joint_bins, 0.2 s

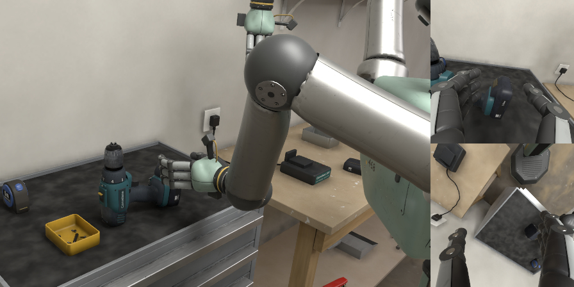R joints 11 146 6 111 -84 59 22, 346 -426 333, 0 0 -100, 0 100 0, 126, tips 0 -75 145, 23 74 147, 0 74 147, -23 74 147. L joints 118 -8 -145 115 39 -59 -151, 519 -215 134, 64 -75 -13, -75 -65 9, 76, tips 0 47 145, 23 -46 146, 0 -46 147, -23 -46 147. Torso joints 750. Camera 501 738 559, -6 -93 -36, -100 3 9

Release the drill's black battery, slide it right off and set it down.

128 129 128 127 128 129 127 255 128 128 128 128 128 128 128 128 128 128 128 128 118 129 133 118 121 133 127 154 128 128 128 128 128 128 128 128 128 128 128 128 127
